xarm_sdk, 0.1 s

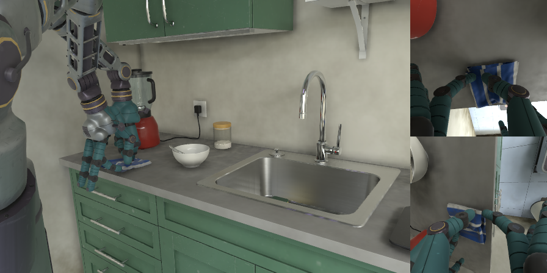R 659 368 954, 35 0 -94, -94 4 -35, 19, tips 0 -25 231, 37 164 207, 0 22 235, -37 159 211. L 773 478 941, 1 1 -100, -14 -99 -1, 13, tips 0 23 231, 37 -160 211, 0 -19 234, -37 -158 212. Camera -82 -665 1332, 75 62 -23, 63 -78 -4
right.set_servo_cartesian([658.9, 368.0, 954.3, -159.8, 0.7, -92.0])
right.set_gripper_position(79)
right.move_thumb(0.0, -25.0, 231.5)
right.move_index(36.8, 164.4, 206.5)
right.move_middle(0.0, 22.1, 234.7)
right.move_ring(-36.8, 158.7, 211.5)
left.set_servo_cartesian([772.5, 478.0, 941.0, -179.5, -0.3, -8.0])
left.set_gripper_position(57)
left.move_thumb(0.0, 22.7, 231.3)
left.move_index(36.8, -159.6, 210.9)
left.move_middle(0.0, -19.0, 233.9)
left.move_ring(-36.8, -157.5, 212.4)

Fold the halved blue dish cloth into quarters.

right.set_servo_cartesian([660.4, 370.0, 944.3, -159.6, 0.9, -91.9])
right.set_gripper_position(82)
right.move_thumb(0.0, -25.5, 231.6)
right.move_index(36.9, 164.4, 206.8)
right.move_middle(0.0, 22.5, 234.8)
right.move_ring(-36.9, 165.1, 205.2)
left.set_servo_cartesian([772.3, 478.7, 939.4, -179.4, -0.2, -8.0])
left.set_gripper_position(62)
left.move_thumb(0.0, 22.9, 230.9)
left.move_index(36.9, -161.0, 209.3)
left.move_middle(0.0, -20.1, 234.3)
left.move_ring(-36.9, -159.9, 210.9)
